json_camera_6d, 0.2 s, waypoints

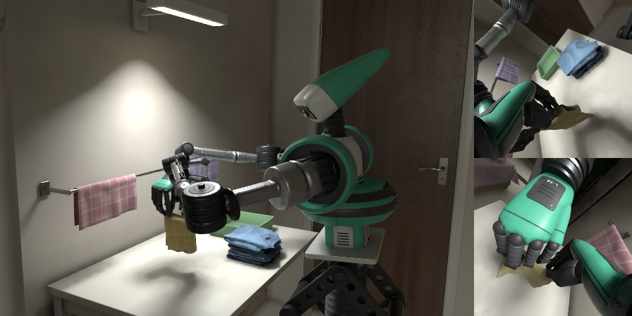R -228 180 1404, -3 99 13, -48 10 -87, 0, tips 15 38 125, 21 51 126, 3 48 126, -12 46 122, -28 49 109. L -154 188 1368, -19 94 28, -48 16 -86, 0, tips 17 -46 121, 20 -59 126, 4 -56 125, -13 -50 122, -27 -52 109. Base. Camera 1414, 1 -99 -15
{"right": {"position": [-0.228, 0.180, 1.404], "rotation": [0.878, 0.092, -0.470, -0.477, 0.096, -0.873], "gripper": 0.000, "thumb": [0.015, 0.038, 0.125], "index": [0.021, 0.051, 0.126], "middle": [0.003, 0.048, 0.126], "ring": [-0.012, 0.046, 0.122], "little": [-0.028, 0.049, 0.109]}, "left": {"position": [-0.154, 0.188, 1.368], "rotation": [0.856, 0.301, -0.419, -0.479, 0.161, -0.863], "gripper": 0.000, "thumb": [0.017, -0.046, 0.121], "index": [0.020, -0.059, 0.126], "middle": [0.004, -0.056, 0.125], "ring": [-0.013, -0.050, 0.122], "little": [-0.027, -0.052, 0.109]}, "base": [0.000, 0.000, 0.000]}

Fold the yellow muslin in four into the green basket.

{"right": {"position": [-0.226, 0.171, 1.420], "rotation": [0.878, 0.091, -0.470, -0.478, 0.098, -0.873], "gripper": 0.000, "thumb": [0.021, 0.077, 0.103], "index": [0.019, 0.027, 0.113], "middle": [0.005, 0.036, 0.119], "ring": [-0.012, 0.046, 0.122], "little": [-0.028, 0.049, 0.109]}, "left": {"position": [-0.151, 0.179, 1.384], "rotation": [0.856, 0.303, -0.419, -0.479, 0.160, -0.863], "gripper": 0.000, "thumb": [0.020, -0.073, 0.105], "index": [0.020, -0.036, 0.116], "middle": [0.005, -0.045, 0.120], "ring": [-0.013, -0.051, 0.122], "little": [-0.027, -0.052, 0.109]}, "base": [0.000, 0.000, 0.000]}
